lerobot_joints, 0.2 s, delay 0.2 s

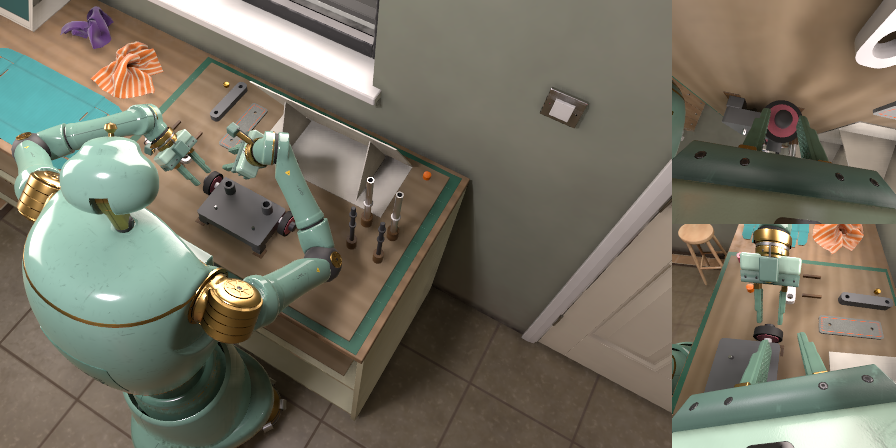R joints 61 13 -45 104 -138 101 107, 464 68 959, -4 72 -70, 95 25 21, 38. L joints 43 58 -44 117 116 -76 -29, 426 160 860, 1 -71 -71, 100 1 1, 38. Torso joints 259. Base. Camera -167 -631 2248, 41 25 -88, 52 -85 0
{"right_j1.pos": 60.8, "right_j2.pos": 12.6, "right_j3.pos": -45.3, "right_j4.pos": 104.1, "right_j5.pos": -138.3, "right_j6.pos": 101.2, "right_j7.pos": 107.4, "right_grip.pos": 35, "left_j1.pos": 42.7, "left_j2.pos": 57.6, "left_j3.pos": -43.6, "left_j4.pos": 116.9, "left_j5.pos": 116.4, "left_j6.pos": -75.6, "left_j7.pos": -29.0, "left_grip.pos": 34, "t1.pos": 258.9, "forward.pos": 0.0, "left.pos": 0.0, "turn_left.pos": 0.0}

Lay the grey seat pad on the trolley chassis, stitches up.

{"right_j1.pos": 64.7, "right_j2.pos": 21.5, "right_j3.pos": -40.2, "right_j4.pos": 99.1, "right_j5.pos": -129.0, "right_j6.pos": 104.7, "right_j7.pos": 96.8, "right_grip.pos": 35, "left_j1.pos": 50.4, "left_j2.pos": 56.2, "left_j3.pos": -44.6, "left_j4.pos": 110.7, "left_j5.pos": 124.8, "left_j6.pos": -87.3, "left_j7.pos": -34.6, "left_grip.pos": 34, "t1.pos": 258.9, "forward.pos": 0.0, "left.pos": -0.1, "turn_left.pos": 0.0}
